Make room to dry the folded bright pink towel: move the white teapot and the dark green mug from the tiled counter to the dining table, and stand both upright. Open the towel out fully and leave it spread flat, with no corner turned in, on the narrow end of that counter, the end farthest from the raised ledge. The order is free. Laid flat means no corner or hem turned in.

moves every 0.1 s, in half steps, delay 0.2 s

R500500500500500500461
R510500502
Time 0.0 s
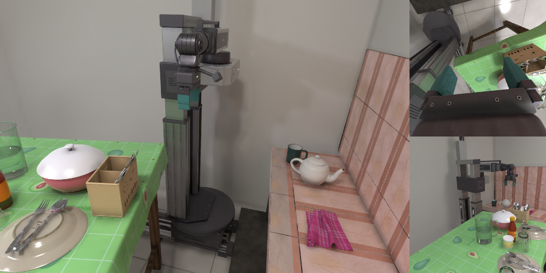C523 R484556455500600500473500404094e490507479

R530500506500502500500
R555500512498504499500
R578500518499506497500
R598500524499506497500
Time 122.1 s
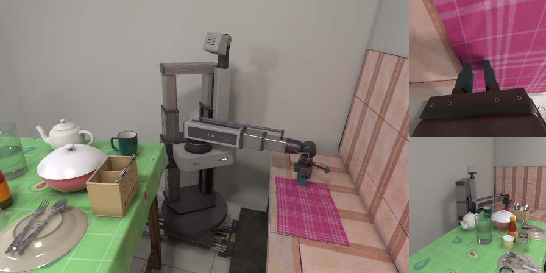C523 R624674509500600502478502402024e600624517

hold
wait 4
R500502500
hold
hold
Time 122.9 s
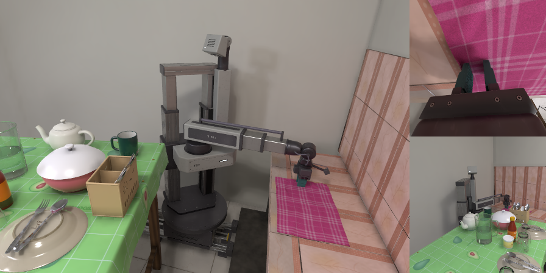C523 R624675509500600502478502402024e600626517

hold
R501500503500500500526
R503500507
R505500511
R504500512
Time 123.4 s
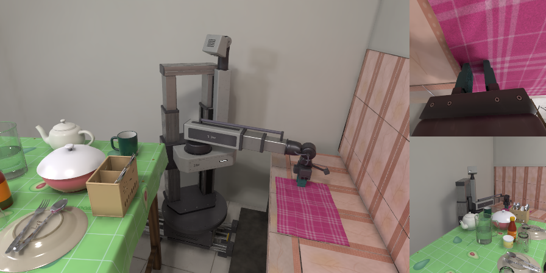C523 R624675509500600502478502402025e600626518

R504500512
R504500512
R505500511
R503500509
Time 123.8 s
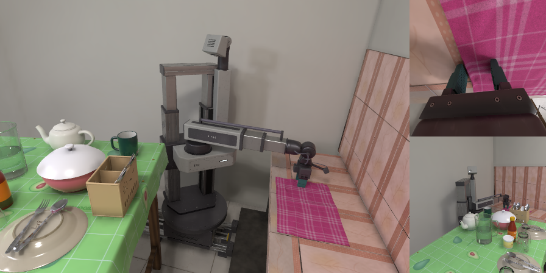C523 R624675511500600501478501402049e601626520

hold
hold
R501500503
hold
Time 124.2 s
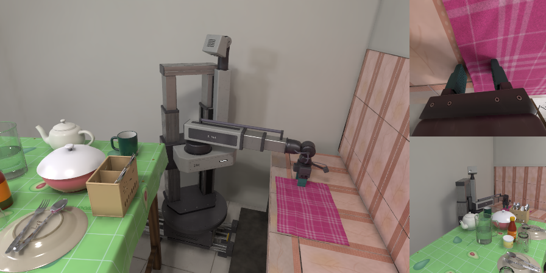C523 R625675513500600501478501402051e601626521

hold
R502494501e501492498
R502480501e501480498
R500464500e501466498
R499452502e501456498
R500444500e501454498
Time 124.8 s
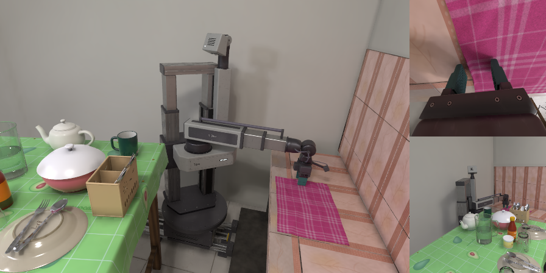C523 R625673513500600501478501402050e601625521

R500440500e501454498
R500440500e501454498
R500440500e501454498
R500442500e501454498
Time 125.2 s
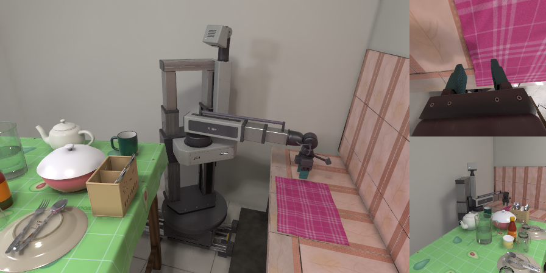C523 R625663513500600502478502402050e601615521

R500442500e501454498
R500440500e501454498
R500440500e501454498
R500442500e501454498
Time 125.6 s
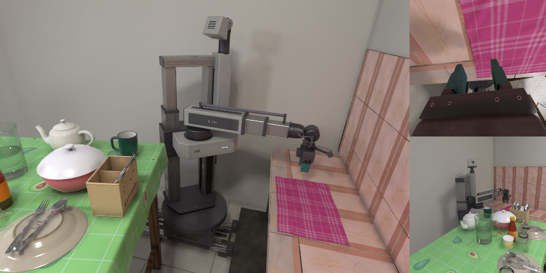C523 R625653513500600502478502402050e601605521

R500446500e501454498
R500456500e502456501
R500472500e500472500
hold
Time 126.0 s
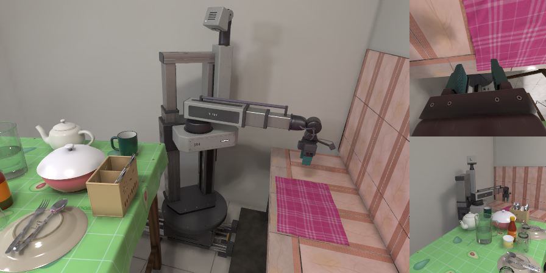C523 R625644513500600502478502402050e601595521

R500502500
hold
hold
hold
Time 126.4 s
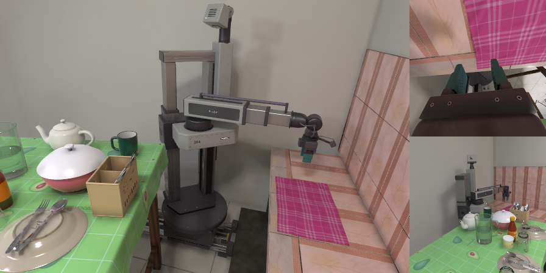C523 R625640513500600502478502402050e601592521

R500500500500500500540
R500500500500500500540
R500500500500500500540
R500500500500500500540
R500500500500500500540
R500500500500500500533
hold
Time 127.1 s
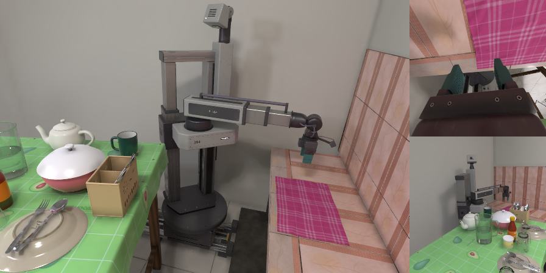C523 R625640513500600502478502402062e601592521

hold
hold
hold
hold
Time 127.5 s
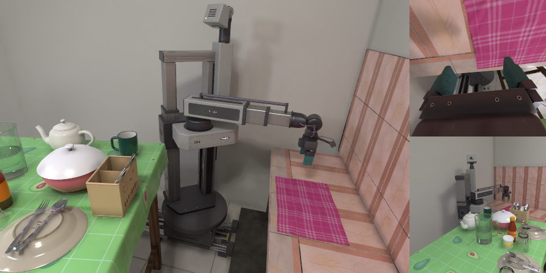C523 R625640513500600502478502402094e601592521

hold
hold
hold
hold
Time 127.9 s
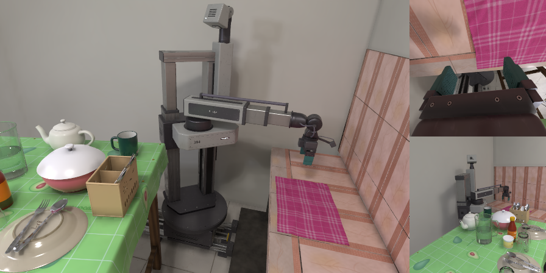C523 R625640513500600502478502402094e601592521

hold
hold
hold
hold
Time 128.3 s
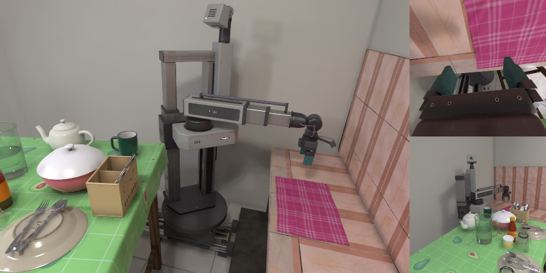C523 R625640513500600502478502402094e601592521

done
